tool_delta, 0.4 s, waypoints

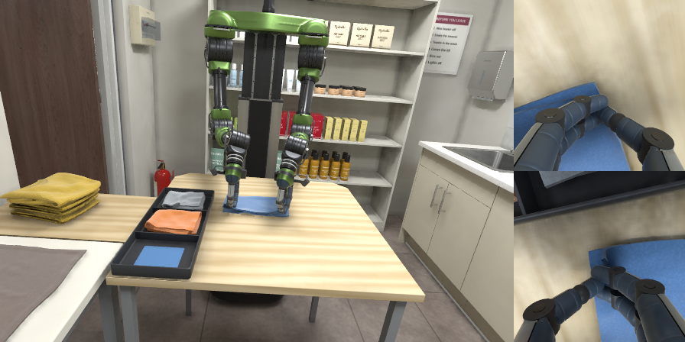R -56 501 1011, 0 99 -10, 8 10 99, 0, tips 0 -4 142, 12 0 144, -12 1 146. L 132 502 1000, -1 99 -11, -45 -10 -89, 0, tips 0 4 144, 12 1 145, -12 -4 146. Base. Camera 534, 3 34 94, 100 -8 0

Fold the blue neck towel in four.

R500480499500500500524t500482504i500520502m500519502 L510517499500500500529t500521502i500478502m500480500 B500500500
